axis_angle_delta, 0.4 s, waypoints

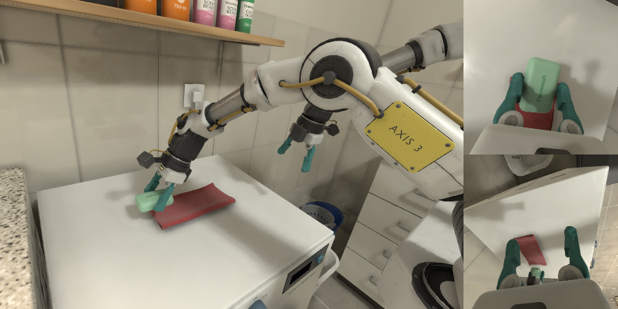R 448 52 1008, 18 8 -98, -98 1 -18, 72. L 581 379 913, 13 43 -89, 99 -7 11, 52. Camera 117 573 1256, 68 -61 -40, -62 -77 12

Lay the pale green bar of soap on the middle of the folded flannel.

right position: 0.0 0.1 0.0
left position: 0.0 -9.6 -1.5; rotation: 0.02 0.09 -1.00 5.0; gripper: 4.3
